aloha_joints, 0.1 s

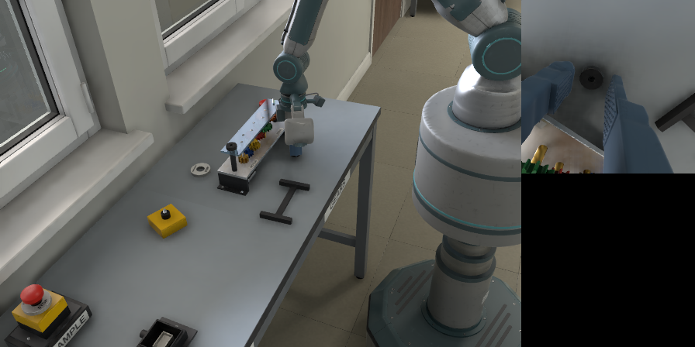R joints -30 42 119 8 20 -25, 424 239 34, -3 4 -100, -73 68 5, 37. Torso joints 170. Base. Camera -342 1108 858, 57 -55 -61, -73 -68 -8
[-0.520, 0.725, 2.078, 0.143, 0.350, -0.431, 0.41, 0.170, 0.000, 0.000, 0.000]

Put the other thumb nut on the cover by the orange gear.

[-0.519, 0.730, 2.078, 0.145, 0.345, -0.431, 0.41, 0.170, 0.000, 0.000, 0.000]
